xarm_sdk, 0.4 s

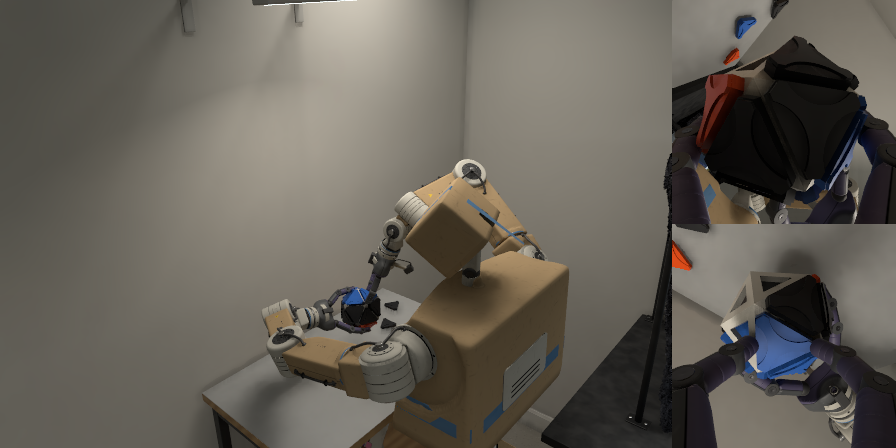R 417 -99 224, 36 16 -92, -59 81 -9, 43, tips 0 -30 146, 0 30 146. L 450 -83 167, -25 -95 -17, 72 -30 63, 115, tips 0 64 148, 0 -68 147. Base. Camera -529 935 1020, 67 -64 -38, -71 -70 -5
right.set_servo_cartesian([417.4, -99.1, 223.7, -174.2, 22.4, -141.7])
right.set_gripper_position(289)
right.move_thumb(0.0, -29.7, 146.0)
right.move_index(0.0, 29.9, 146.4)
left.set_servo_cartesian([450.0, -83.3, 167.2, 104.7, 49.1, -3.4])
left.set_gripper_position(777)
left.move_thumb(0.0, 64.3, 148.0)
left.move_index(0.0, -67.7, 147.5)
base.move(0.0, 0.0, 0.0)

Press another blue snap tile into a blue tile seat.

right.set_servo_cartesian([415.6, -100.1, 227.4, -174.1, 22.4, -141.8])
right.set_gripper_position(191)
right.move_thumb(0.0, -23.2, 144.6)
right.move_index(0.0, 21.3, 144.9)
left.set_servo_cartesian([450.0, -83.5, 168.3, 104.9, 49.2, -3.1])
left.set_gripper_position(677)
left.move_thumb(0.0, 34.8, 150.2)
left.move_index(0.0, -18.7, 150.5)
base.move(0.1, 0.0, 0.0)
